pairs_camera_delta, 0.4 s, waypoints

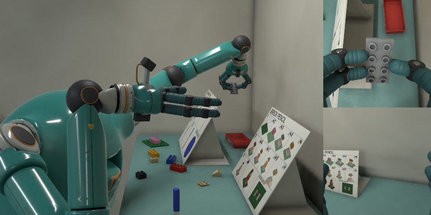R 71 -19 906, 91 -1 41, 39 27 -88, 126, tips 0 -75 146, 12 74 147, -12 74 147. L 304 -82 1826, -1 68 73, 100 3 -1, 25, tips 0 23 130, 12 -19 131, -12 -19 131. Base. Camera 548, -1 -99 -17

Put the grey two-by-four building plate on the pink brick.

R: position x=-1 y=-1 z=+1 rotation rx=-0.1 ry=+0.1 rz=+0.0 | L: position x=-1 y=+0 z=+1 rotation rx=-0.1 ry=+0.0 rz=-0.1 grip=-15 thumb thumb_x=+0 thumb_y=-6 thumb_z=-2 index index_x=+0 index_y=+6 index_z=-2 middle middle_x=+0 middle_y=+5 middle_z=-2 | base forward=-59 left=+55 turn_left=+10.2
